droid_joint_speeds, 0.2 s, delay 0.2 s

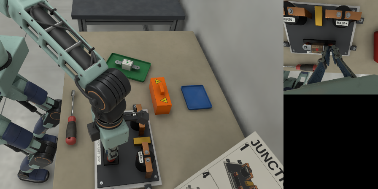R joints 34 42 -2 72 1 67 -63, 519 -348 69, 0 0 -100, 45 -89 0, 9. Torso joints 296. Camera 555 -620 674, 7 63 -77, 100 0 9

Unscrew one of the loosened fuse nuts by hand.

[0.27, 0.02, 0.44, 0.00, -0.31, 0.02, -1.82, 1.00, 0.000]
